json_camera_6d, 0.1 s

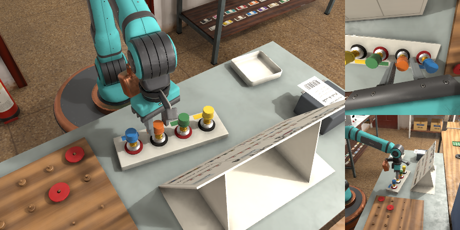R -38 27 739, 1 65 76, -78 48 -40, 38. Camera 664, -1 -65 -76
{"arm": {"position": [-0.038, 0.027, 0.739], "rotation": [0.629, 0.588, -0.509, -0.777, 0.484, -0.402], "gripper": 0.038}}

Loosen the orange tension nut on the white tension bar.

{"arm": {"position": [-0.038, 0.027, 0.739], "rotation": [0.622, 0.593, -0.512, -0.783, 0.480, -0.396], "gripper": 0.038}}
